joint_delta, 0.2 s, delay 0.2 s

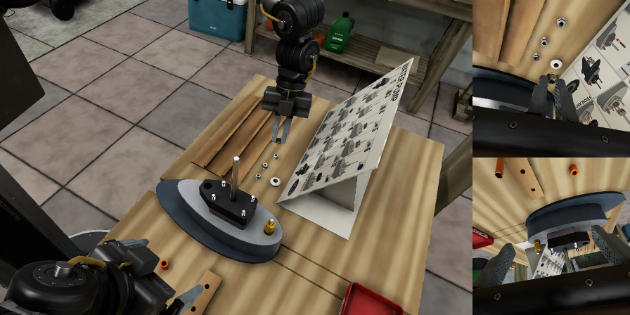R joints 87 27 -97 119 -48 -16 102, 469 -9 992, 17 56 -81, -96 29 0, 110. L joints 89 54 -106 80 -61 19 34, 558 402 924, 5 -34 -94, 100 9 2, 12. Torso joints 788. Base. Camera 602 -128 1468, -18 61 -77, 94 34 5

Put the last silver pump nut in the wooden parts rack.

L438566543492571470607488 B500500500
